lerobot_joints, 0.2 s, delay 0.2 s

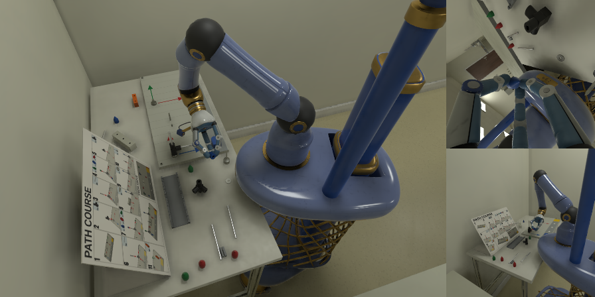R joints -2 43 -34 121 44 93 60, 305 24 143, -39 79 -47, -70 -59 -41, 10, tips 0 -28 146, 6 2 147, -5 1 147. Torso joints 562. Base. Camera 238 611 868, 4 -64 -77, -100 -5 -1
{"j1.pos": -2.2, "j2.pos": 43.4, "j3.pos": -34.5, "j4.pos": 121.1, "j5.pos": 44.2, "j6.pos": 92.7, "j7.pos": 59.5, "grip.pos": 7, "thumb_x.pos": 0.0, "thumb_y.pos": -28.3, "thumb_z.pos": 145.7, "index_x.pos": 5.8, "index_y.pos": 1.8, "index_z.pos": 147.2, "middle_x.pos": -5.0, "middle_y.pos": 1.4, "middle_z.pos": 146.9, "t1.pos": 562.2, "forward.pos": 0.0, "left.pos": 0.0, "turn_left.pos": 0.0}

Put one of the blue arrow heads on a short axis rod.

{"j1.pos": 4.6, "j2.pos": 46.5, "j3.pos": -42.3, "j4.pos": 126.9, "j5.pos": 53.8, "j6.pos": 95.4, "j7.pos": 78.6, "grip.pos": 10, "thumb_x.pos": 0.0, "thumb_y.pos": -17.6, "thumb_z.pos": 142.0, "index_x.pos": -12.0, "index_y.pos": -7.1, "index_z.pos": 135.3, "middle_x.pos": 11.9, "middle_y.pos": -6.6, "middle_z.pos": 136.0, "t1.pos": 563.1, "forward.pos": 0.0, "left.pos": 0.1, "turn_left.pos": 0.0}
